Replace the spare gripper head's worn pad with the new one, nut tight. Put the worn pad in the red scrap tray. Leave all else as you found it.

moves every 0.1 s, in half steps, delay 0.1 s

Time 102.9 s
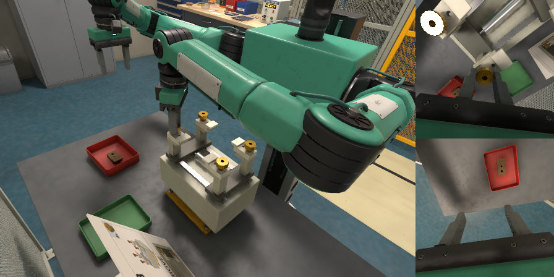C538 R432578436500600500426500433068e446558521 L484593382500600500484500401029e545547312

hold
L506498500500500498515
L506498500500500498511
L504498500500500500500
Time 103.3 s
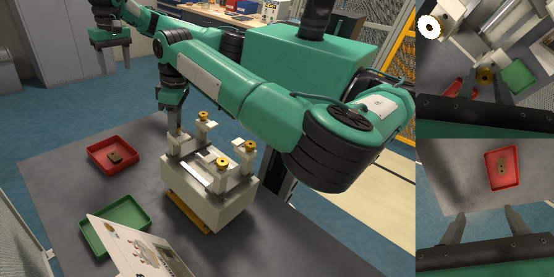C538 R432578436500600500426500433068e446558521 L485593382500600500480500402041e545547312

hold
L502500500500498500500
L502500500500482500500
L502498500500460500500
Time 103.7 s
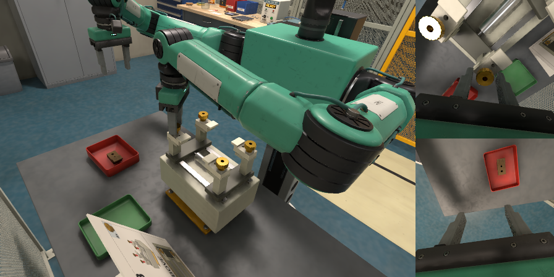C538 R432577436500600500426500433068e446558521 L485593382500600500481500402040e545547312

L502496500500438502500e502484502
L504498500500420502500
L504498500500404500500
L502498500500396500500
